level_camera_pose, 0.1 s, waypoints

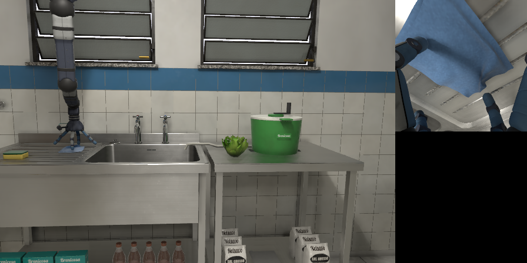R -724 310 1664, -1 100 4, -16 -5 99, 123, tips 0 -71 146, 114 0 129, 0 68 146, -112 0 132. Base. Camera 1229, 0 13 99, 100 -1 0
R319578666499600504484495599123t500500500i500500500m500500500r500500500 B500500500

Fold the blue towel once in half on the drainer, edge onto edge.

R318570665499600505484495599120t500503501m500499500r496500496 B500501500
